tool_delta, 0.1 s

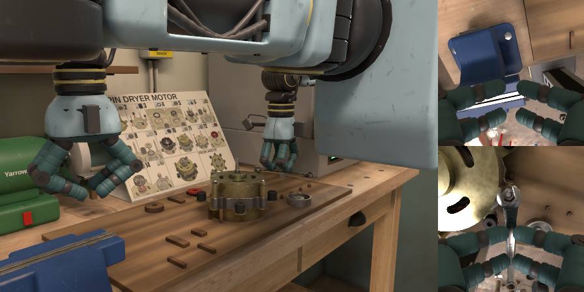R 138 224 866, 1 100 0, 46 0 89, 3, tips 19 -9 109, 19 10 109, -19 9 109, -19 -9 110. L -164 155 470, 0 100 0, 84 0 54, 10, tips 19 13 109, 19 -13 109, -19 -13 109, -19 13 109. Base. Camera 318, 0 18 98, 100 0 0

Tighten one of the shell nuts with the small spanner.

R500499495500500500497t500506495i500491493m500489490r500508495 L500500500500500500499t500500500i500500500m500501499r500499500 B500500500
